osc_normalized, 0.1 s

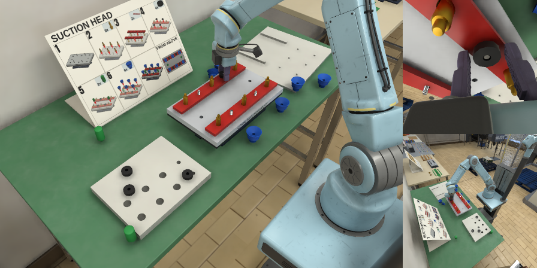R 556 -107 107, 0 -1 -100, 86 -50 0, 38. Base. Camera 31 583 769, 46 -50 -73, -74 -67 0

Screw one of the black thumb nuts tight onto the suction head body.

[-0.003, -0.023, 0.000, -0.001, 0.000, 0.331, -0.05, 0.000, 0.000, 0.000]
